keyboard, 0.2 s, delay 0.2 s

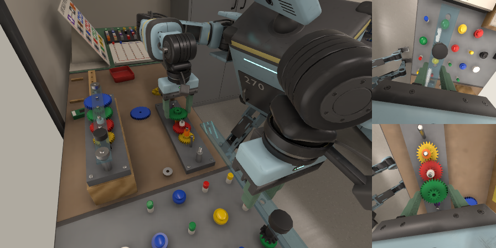R -9 390 501, 0 100 0, -91 0 -42, 66. L 132 286 155, 0 100 -1, -93 0 -37, 29. Base. Camera 458, 3 66 75, 100 -5 0

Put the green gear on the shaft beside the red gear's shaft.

R> f5 x12 L> x11
